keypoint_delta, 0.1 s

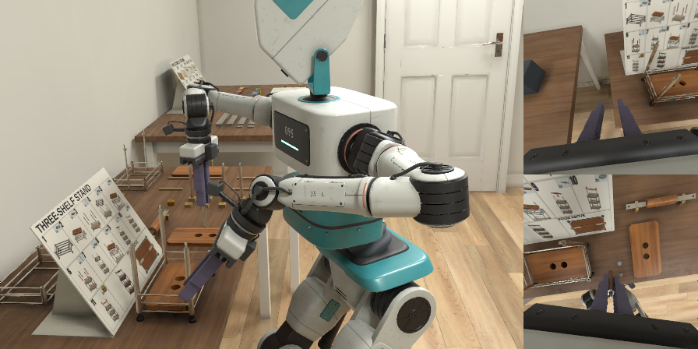R -180 547 1481, 0 100 1, 40 -1 92, 11. L -163 556 1012, -64 77 7, 10 0 99, 32. Base. Camera 729, -1 31 95, 100 4 0

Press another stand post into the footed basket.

R510499462507501507493501489 L500501500 B500500500
